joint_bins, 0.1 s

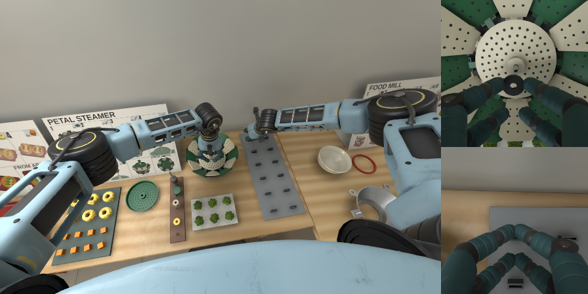R joints 80 39 -120 84 -124 39 -23, 570 -229 67, 42 2 -91, 4 -100 0, 0, tips 18 -5 131, 19 6 132, -19 6 131, -19 -5 131. L joints 68 5 -94 68 -107 78 -32, 466 -26 104, -3 1 -100, -13 -99 -1, 18, tips 19 16 131, 19 -18 131, -19 -14 130, -19 13 130. Torso joints 838. Base. Head -9 57. Camera 124 -12 705, 53 -8 -84, -15 -99 0

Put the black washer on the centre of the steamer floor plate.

128 128 128 128 128 128 128 0 128 128 128 128 128 128 128 128 128 128 128 128 127 127 128 125 128 127 127 6 128 128 128 128 128 128 128 128 128 128 128 128 128 128 128 128 128 128
